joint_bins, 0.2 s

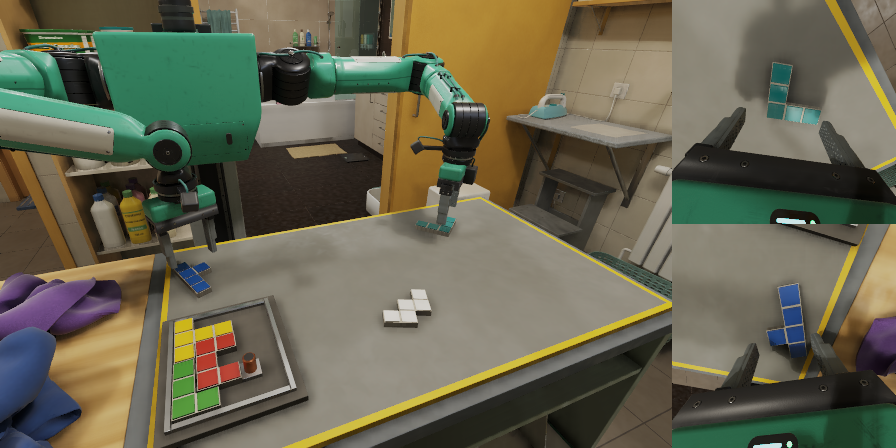R joints 98 23 -109 119 -91 73 -110, 431 -32 64, 0 0 -100, 44 -90 0, 68. L joints 59 91 -68 111 87 -82 -118, 437 538 70, 0 -1 -100, -66 75 0, 96. Torso joints 656. Camera 1032 50 427, -83 29 -48, 33 95 1

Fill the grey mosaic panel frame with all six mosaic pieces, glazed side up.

128 128 128 127 128 128 128 158 126 131 127 125 128 131 125 223 128
